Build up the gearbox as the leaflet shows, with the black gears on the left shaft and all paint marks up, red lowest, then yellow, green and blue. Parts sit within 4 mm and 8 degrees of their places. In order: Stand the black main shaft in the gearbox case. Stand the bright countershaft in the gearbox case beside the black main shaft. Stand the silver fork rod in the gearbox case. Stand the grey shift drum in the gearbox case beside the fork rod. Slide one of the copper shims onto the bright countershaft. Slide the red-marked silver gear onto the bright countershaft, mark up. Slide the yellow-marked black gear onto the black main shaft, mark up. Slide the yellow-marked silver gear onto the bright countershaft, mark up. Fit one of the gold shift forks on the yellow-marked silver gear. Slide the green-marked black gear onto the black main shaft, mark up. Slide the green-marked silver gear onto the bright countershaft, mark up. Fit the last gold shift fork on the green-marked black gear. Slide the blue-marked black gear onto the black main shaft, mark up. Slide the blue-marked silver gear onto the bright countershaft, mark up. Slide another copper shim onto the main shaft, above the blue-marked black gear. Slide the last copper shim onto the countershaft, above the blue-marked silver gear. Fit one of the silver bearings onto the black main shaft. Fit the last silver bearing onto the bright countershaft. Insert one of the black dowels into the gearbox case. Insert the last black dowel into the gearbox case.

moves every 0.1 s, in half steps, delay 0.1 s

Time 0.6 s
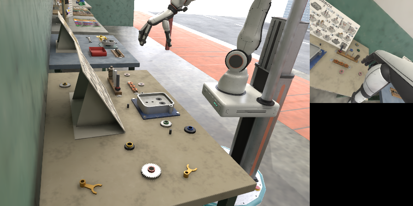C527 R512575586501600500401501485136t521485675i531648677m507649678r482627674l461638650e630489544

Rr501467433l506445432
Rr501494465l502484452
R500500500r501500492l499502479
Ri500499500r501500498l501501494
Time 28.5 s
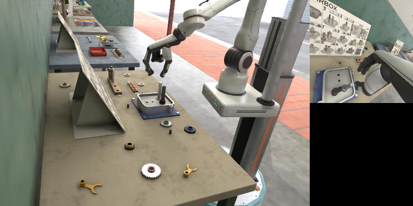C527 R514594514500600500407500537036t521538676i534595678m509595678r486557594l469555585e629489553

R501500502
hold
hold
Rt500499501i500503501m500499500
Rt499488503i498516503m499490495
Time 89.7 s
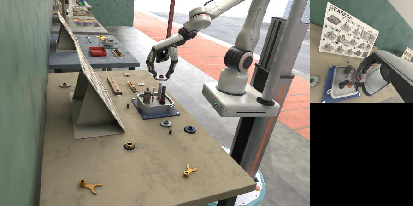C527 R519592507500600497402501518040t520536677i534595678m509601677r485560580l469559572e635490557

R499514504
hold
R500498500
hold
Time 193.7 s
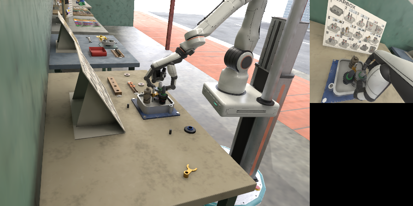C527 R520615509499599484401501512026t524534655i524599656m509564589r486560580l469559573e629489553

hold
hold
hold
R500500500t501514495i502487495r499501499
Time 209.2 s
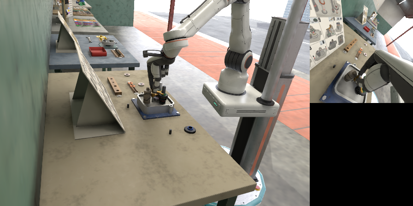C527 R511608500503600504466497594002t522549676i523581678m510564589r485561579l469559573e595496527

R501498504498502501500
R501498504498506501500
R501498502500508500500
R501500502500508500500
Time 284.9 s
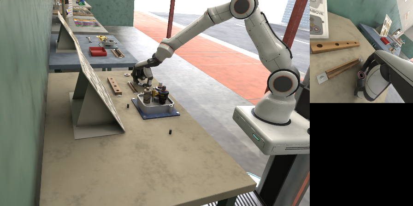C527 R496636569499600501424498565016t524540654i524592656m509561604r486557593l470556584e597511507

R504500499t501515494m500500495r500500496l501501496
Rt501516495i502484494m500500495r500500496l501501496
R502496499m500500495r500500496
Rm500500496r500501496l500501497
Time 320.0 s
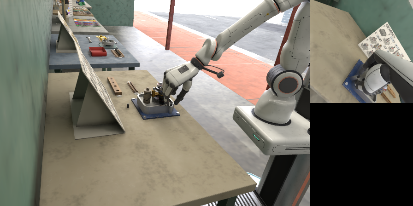C527 R533618486486597519412496454015t522539677i522589678m509562599r486558590l469557581e645489478

R488432502498494501500t500506500m500500503r500500503l501500502
R471424508497488497500t500506500m500500503r500500502l501500502
R447426511494480494500m500500503
R427442516493472492500m500500503l500499501
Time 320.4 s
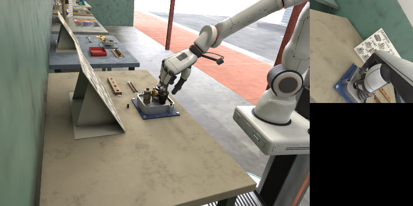C527 R529604487485598516415496448010t522544677i522589678m509561603r486557594l470556583e650489477

R418460519492466490500m500501502l500499501
R413478519492464490500
R413486517492466490500
R413490517493466492500
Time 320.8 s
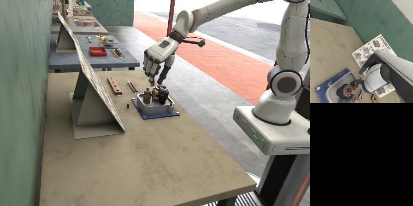C527 R511596490489599508430498428010t522544677i522589678m509562605r486557594l469555584e631490483

R415492516493466492500
R420504514495468491500
R426526512496472493500
R432548510496474493500
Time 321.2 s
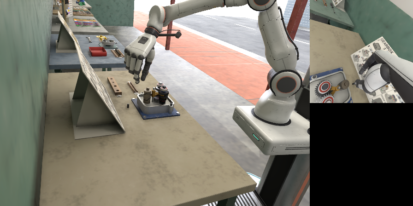C527 R493596493496600502450500413010t522544677i522589678m509562605r486557594l469555584e605500491

R448572509498480494500
R466588505499486498500
R484582501500492500500
R494568500
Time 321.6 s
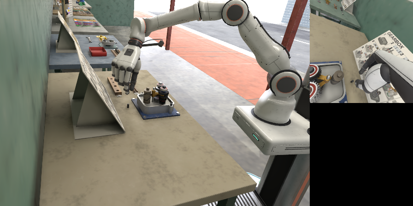C527 R483612495501600500463500407010t522544677i522589678m509562605r486557594l469555584e585517497

R500550500
R502532499
R502514499
hold
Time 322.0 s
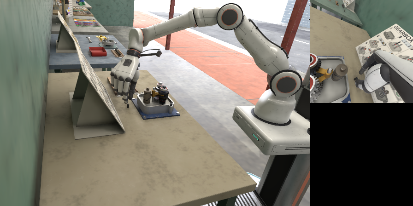C527 R483621495501600500464500407010t522544677i522589678m509562605r486557594l469555584e581521498

hold
hold
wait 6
R503510501
R503522501
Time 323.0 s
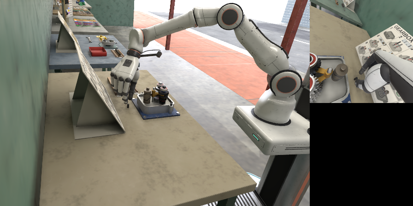C527 R483622495500600500464500407010t522544677i522589678m509562605r486557594l469555584e582521498

R504528499
R502522499
R502516499
R502512499
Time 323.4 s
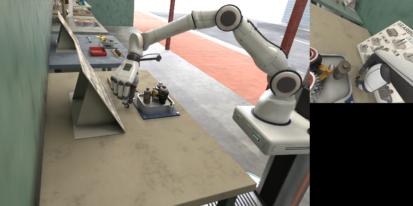C527 R483627495500600500464500407010t522544677i522589678m509562605r486557594l469555584e580523499

hold
hold
hold
hold
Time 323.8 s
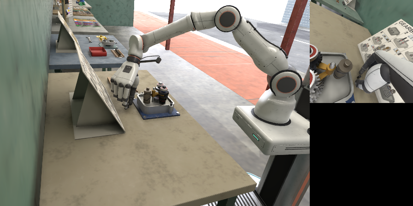C527 R483629495500600500464500407010t522544677i522589678m509562605r486557594l469555584e580523499

Rt500504500i500498500
Rt500506500i500496500
Ri500496500
Rt499505500i500496500
Rt499505500i500496500
Rt500505500i501496500
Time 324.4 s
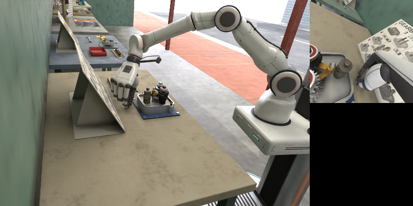C527 R483629495500600500464500407003t522550677i522585678m509562605r486557594l469555584e580523499

Rt500505500i500495500
Rt500501500i500499500
Rt501505498i501496498m500500499r500500499l501500499
Rt501509497i501493497m500499495r500500496l501501496
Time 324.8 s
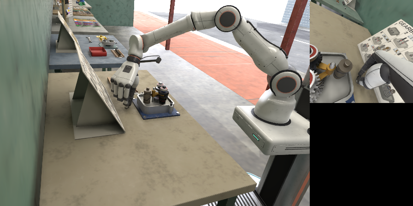C527 R483629495500600500464500407000t521553678i522582679m509562605r486557594l469555584e580523499

Ri501492497
Rm500500495r500500496l501501496
Rt501508497m500500495r500500496l501501497
Rr500500496l501501497
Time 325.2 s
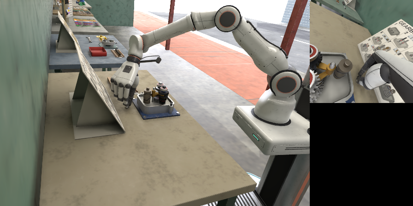C527 R483629495500600500464500407000t521555677i523581678m509562600r486557590l470556580e580523499

Rm500500496r500501496l500501497
R502490499m500500496r500501496l500501497
R503478501
R505458503498504501500m500500496r499501496l500501497
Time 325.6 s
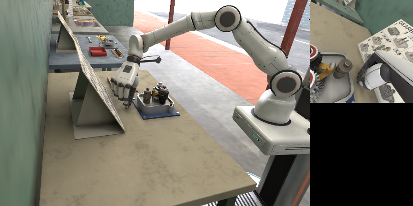C527 R483629495500600500464500407000t521555676i523581678m509562596r486557586l470558577e580523499

R509444508498510501500m500500496l500501497
R515438518498520501500
R522442528498530501500m500501497r500502498
R528454533498536501500
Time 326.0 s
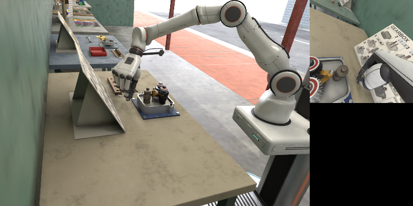C527 R484618497499600499456499410000t521555676i523581678m509562591r486558581l469559573e585517498

R528466533496536501500
R528476533496536501500m500501500r499502499
R528478533499536503500
R528478533499536503500
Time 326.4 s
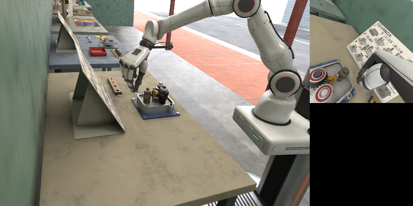C527 R489611503498600497436497423000t521555676i523581678m510563589r486560580l469559573e597507498

R528478533499538503500
R528486533499538503500
R527498531501534502500
R523520526501528502500
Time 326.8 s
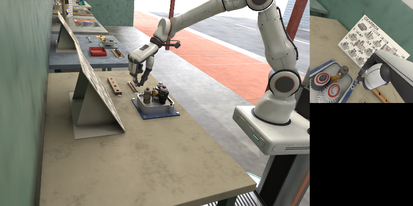C527 R495607511495600496415494447000t521555676i523581678m510564589r485561580l469559572e607500496

R518536517501522502500
R511540509503514501500
R506532504
R502518499
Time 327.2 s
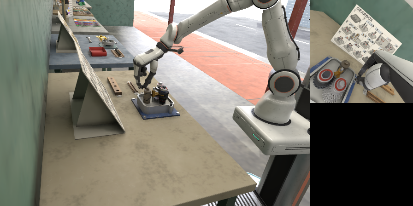C527 R499613516494600497407493463000t521555676i523581678m510564589r485561580l469559572e611498495

R500504500
R502498499500500500500
hold
R502498499
hold
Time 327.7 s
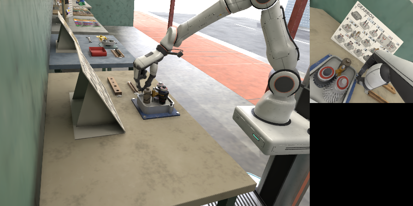C527 R499616516494600497407493463000t521555676i523581678m510564589r485561580l469559572e610499496

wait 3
R502500499
R504502499499500498500
R504506499
R502508499
R502510499
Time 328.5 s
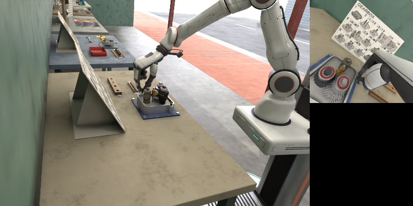C527 R499616516495600497407494463000t521555676i523581678m510564589r485561580l469559572e609499496

R502508499
R502504499
hold
hold
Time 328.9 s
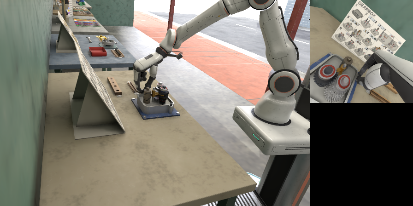C527 R499619516495600497407494463000t521555676i523581678m510564589r485561580l469559572e608500497

Rt500506498i501494498
Rt500502500i500498500
Rt500499500i500501500
Rt500499500i500501500
Rt500498500i500502500
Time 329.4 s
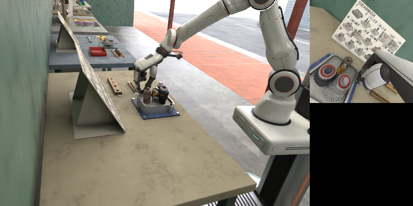C527 R499619516495600497407494463000t521554677i522582678m510564589r485561580l469559572e608500497

Rt500498500i499503500
Rt500496500i499504500
Rt500495500m500498504r500498503l501498503
Rt501495500m500499505r501496505l501496504
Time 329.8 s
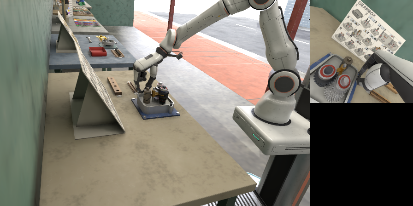C527 R499619516495600497407494463002t521551677i522585678m510564589r485561580l469559572e608500497

Rm499498511r501495507l501498507
R502496499m499501507r500499508l500499505
R502484499t500499500m499500504r500500506l500500503
R504466499m500500503r500501505l500500502
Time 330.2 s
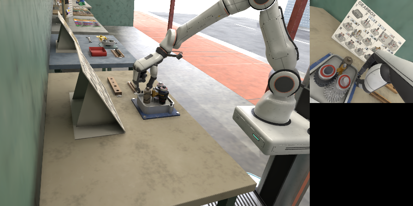C527 R499619516495600497407494463007t522546676i522587678m509562599r486556587l470556579e608500496

R509440497m500500503r500500503l501500502
R518420496m500500503r500500503l501500502
R529406492501500497500m500500503l500500502
R543402490m500500503l500500503
